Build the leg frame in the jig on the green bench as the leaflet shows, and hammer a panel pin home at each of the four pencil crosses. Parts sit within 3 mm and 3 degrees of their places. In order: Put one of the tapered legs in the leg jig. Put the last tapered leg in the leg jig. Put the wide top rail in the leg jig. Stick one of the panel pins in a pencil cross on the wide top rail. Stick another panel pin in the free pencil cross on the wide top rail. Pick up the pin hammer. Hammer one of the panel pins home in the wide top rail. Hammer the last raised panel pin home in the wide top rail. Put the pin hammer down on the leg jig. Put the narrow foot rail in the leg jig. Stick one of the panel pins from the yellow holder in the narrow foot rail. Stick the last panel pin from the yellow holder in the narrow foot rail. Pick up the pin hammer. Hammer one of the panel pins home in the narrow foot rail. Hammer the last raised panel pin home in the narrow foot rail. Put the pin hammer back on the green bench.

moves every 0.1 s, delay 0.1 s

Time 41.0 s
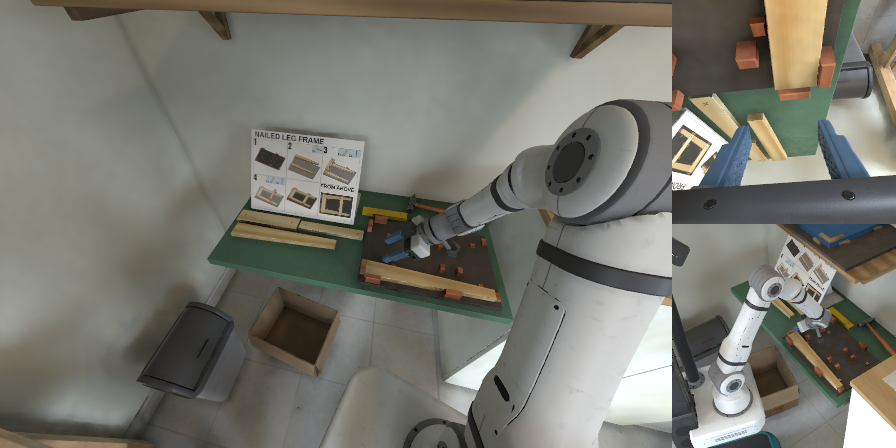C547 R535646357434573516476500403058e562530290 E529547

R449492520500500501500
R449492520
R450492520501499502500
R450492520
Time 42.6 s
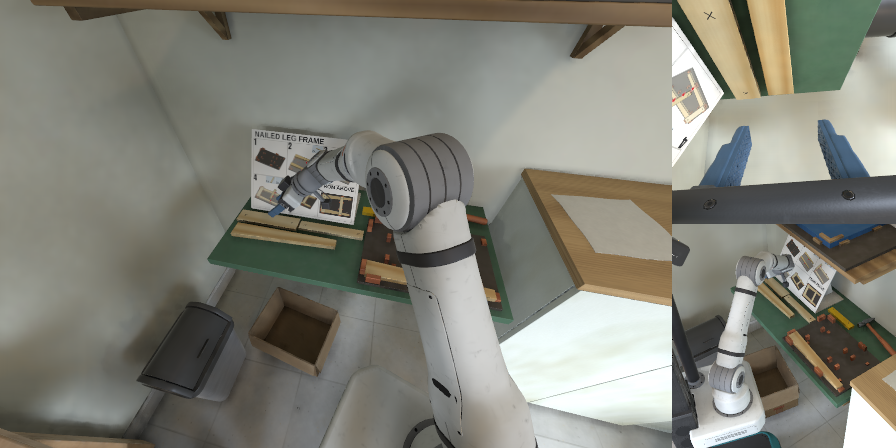C547 R449632390430570514480500402058e523547306 E529547

R487498505
R496499502
hold
hold
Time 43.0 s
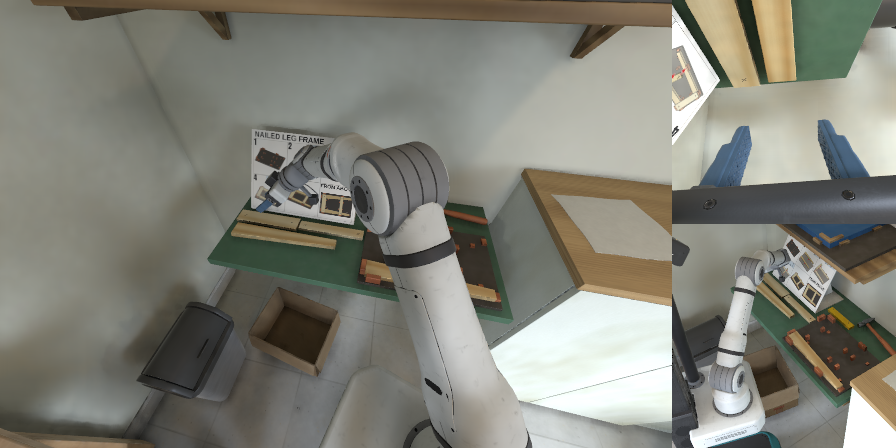C547 R444631392430570514480500402058e521548307 E529547

R502510500
R503522500
R504532499
R505535498
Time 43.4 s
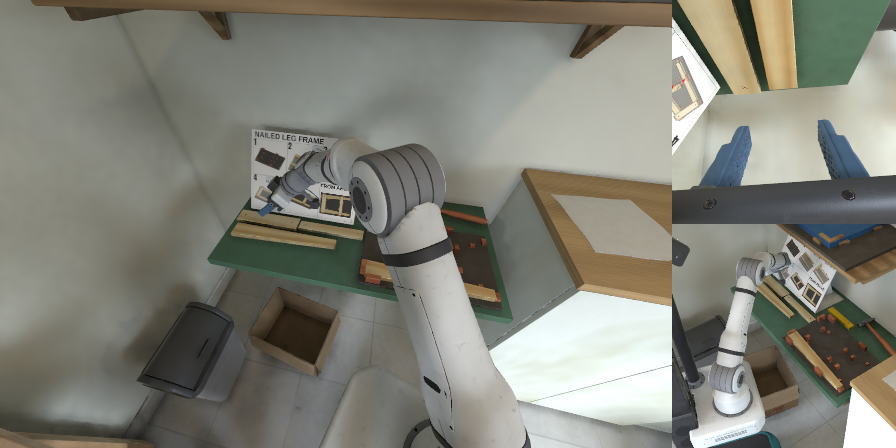C547 R445637392430570514480500402058e520550308 E529547

R506538498
R505538499
R504538500
R504538500
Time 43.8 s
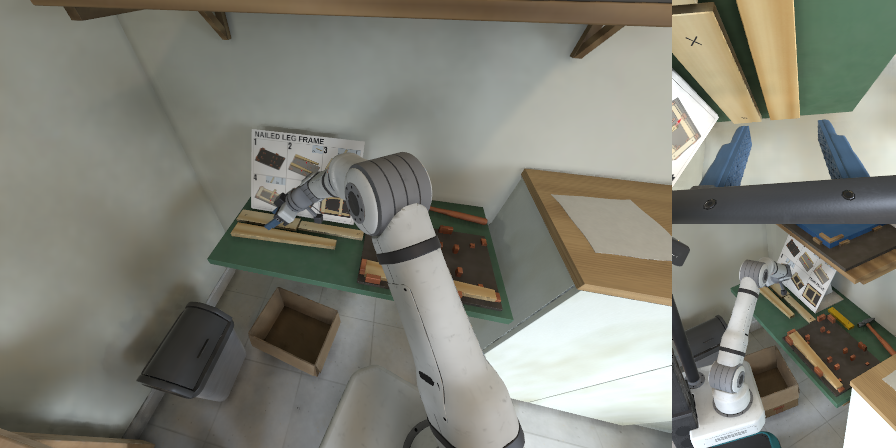C547 R447654391430570514480500402058e519557314 E529547

R504536500
R503532501
R501525501
R500518501
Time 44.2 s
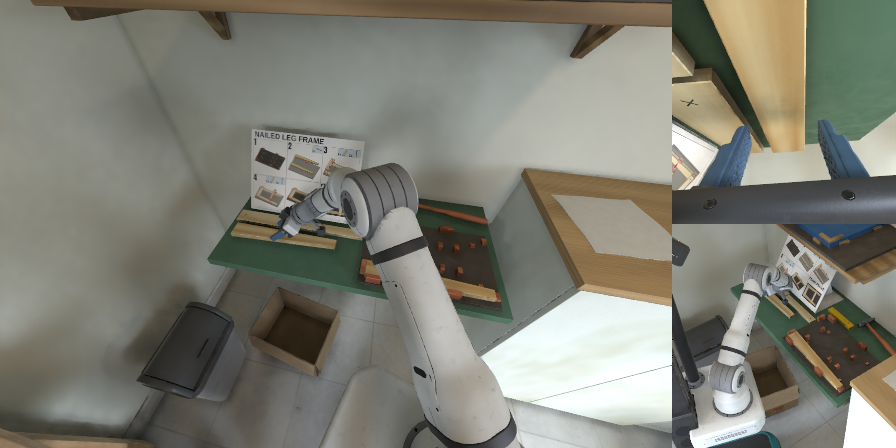C547 R448668391430570514480500402058e518564318 E529547

R500511500
R500506500
hold
R500502500
